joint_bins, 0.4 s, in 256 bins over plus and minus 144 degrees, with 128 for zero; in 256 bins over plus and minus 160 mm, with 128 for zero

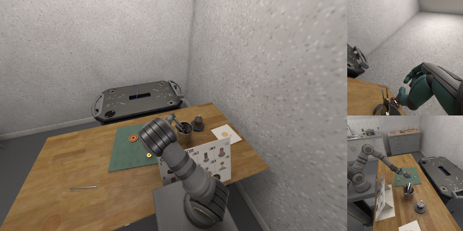R joints -42 40 -24 115 85 -60 -23, 542 -24 227, 47 -51 -73, 45 -57 69, 4, tips 15 27 91, 15 52 92, 5 36 63. Torso joints 592. Base. Camera 17 135 816, 67 -21 -71, -30 -95 0

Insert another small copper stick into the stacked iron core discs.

128 134 136 119 144 123 131 13 128 128 128 128 128 128 128 128 128 128 128 128 128
